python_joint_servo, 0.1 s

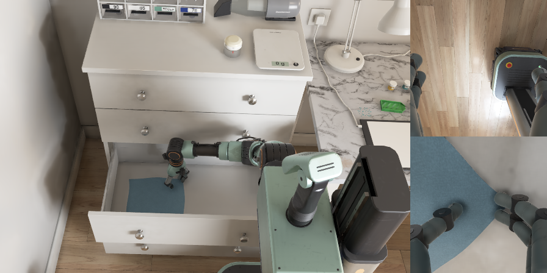R joints -1 41 76 42 -78 124, 394 -519 358, 0 0 -100, -69 -72 0, 38, tips 0 -28 145, 12 27 146, -12 27 146. L joints -3 146 114 -37 68 -76, 410 361 854, 0 0 -100, 0 -100 0, 126, tips 0 75 145, 12 -74 147, -12 -74 147. Torso joints 370. Camera 332 583 2006, -3 -64 -77, -100 -1 4
right.servo_j([-0.017, 0.721, 1.326, 0.737, -1.368, 2.171])
right.gripper.move(0.038)
right.move_thumb(0.000, -0.028, 0.145)
right.move_index(0.012, 0.027, 0.146)
right.move_middle(-0.012, 0.027, 0.146)
left.servo_j([-0.044, 2.549, 1.982, -0.645, 1.191, -1.329])
left.gripper.move(0.126)
left.move_thumb(0.000, 0.075, 0.145)
left.move_index(0.012, -0.074, 0.147)
left.move_middle(-0.012, -0.074, 0.147)
torso.move(0.370)

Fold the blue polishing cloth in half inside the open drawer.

right.servo_j([-0.013, 0.715, 1.314, 0.733, -1.362, 2.163])
left.servo_j([-0.046, 2.552, 1.981, -0.642, 1.190, -1.330])
